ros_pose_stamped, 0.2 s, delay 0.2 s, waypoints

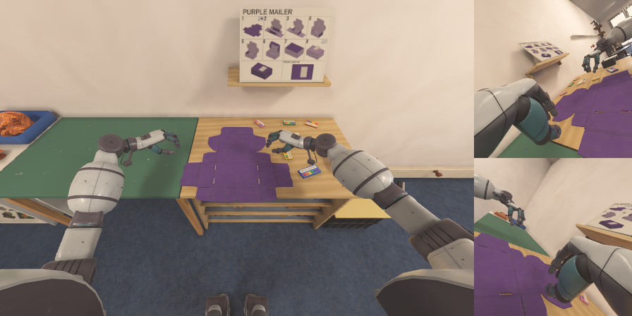R 704 -186 916, 28 50 -82, 48 67 57, 21, tips 22 37 153, 30 78 155, 6 78 155. L 673 318 942, 29 -44 -85, -57 64 -52, 21, tips 22 -37 153, 30 -78 155, 6 -78 154. Base. Head 0 50. Camera 104 0 1544, 64 0 -77, 0 -100 0
right_pose: {position: {x: 0.7036, y: -0.1861, z: 0.9163}, orientation: {x: 0.283, y: 0.911, z: 0.292, w: 0.065}}
right_gripper: {position: 0.0209}
right_thumb: {thumb_x: 0.0217, thumb_y: 0.0368, thumb_z: 0.1531}
right_index: {index_x: 0.0298, index_y: 0.0780, index_z: 0.1546}
right_middle: {middle_x: 0.0058, middle_y: 0.0781, middle_z: 0.1545}
left_pose: {position: {x: 0.6729, y: 0.3182, z: 0.9419}, orientation: {x: -0.332, y: 0.902, z: -0.268, w: 0.060}}
left_gripper: {position: 0.0208}
left_thumb: {thumb_x: 0.0218, thumb_y: -0.0367, thumb_z: 0.1533}
left_index: {index_x: 0.0296, index_y: -0.0777, index_z: 0.1547}
left_middle: {middle_x: 0.0059, middle_y: -0.0780, middle_z: 0.1545}
base: {forward: 0.0000, left: 0.0000, turn_left: 0.000}
head: {pan: -0.001, tilt: 0.874}

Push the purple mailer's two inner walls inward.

right_pose: {position: {x: 0.7074, y: -0.2232, z: 0.8478}, orientation: {x: 0.201, y: 0.917, z: 0.335, w: 0.075}}
right_gripper: {position: 0.0200}
right_thumb: {thumb_x: 0.0217, thumb_y: 0.0378, thumb_z: 0.1531}
right_index: {index_x: 0.0298, index_y: 0.0777, index_z: 0.1550}
right_middle: {middle_x: 0.0058, middle_y: 0.0791, middle_z: 0.1545}
left_pose: {position: {x: 0.7084, y: 0.2558, z: 0.8728}, orientation: {x: -0.228, y: 0.916, z: -0.321, w: 0.072}}
left_gripper: {position: 0.0210}
left_thumb: {thumb_x: 0.0218, thumb_y: -0.0369, thumb_z: 0.1534}
left_index: {index_x: 0.0296, index_y: -0.0787, index_z: 0.1540}
left_middle: {middle_x: 0.0059, middle_y: -0.0790, middle_z: 0.1545}
base: {forward: -0.0002, left: 0.0000, turn_left: 0.000}
head: {pan: 0.002, tilt: 0.873}
